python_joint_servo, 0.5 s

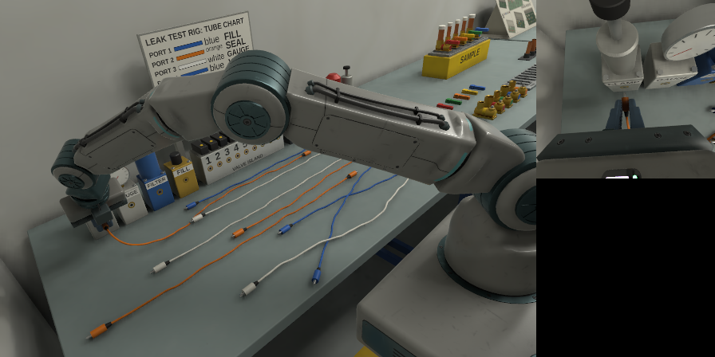R joints -46 62 -15 54 -9 44 49, 697 429 907, 49 -2 -87, -4 -100 0, 12. Torso joints 510. Base. Camera -41 506 1353, 68 -51 -52, -65 -75 -12
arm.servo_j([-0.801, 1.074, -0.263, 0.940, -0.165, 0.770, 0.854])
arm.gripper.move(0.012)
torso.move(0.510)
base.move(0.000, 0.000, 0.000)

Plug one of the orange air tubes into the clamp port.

arm.servo_j([-0.727, 1.178, -0.220, 0.701, -0.133, 0.911, 0.791])
arm.gripper.move(0.000)
base.move(0.000, 0.000, 0.001)
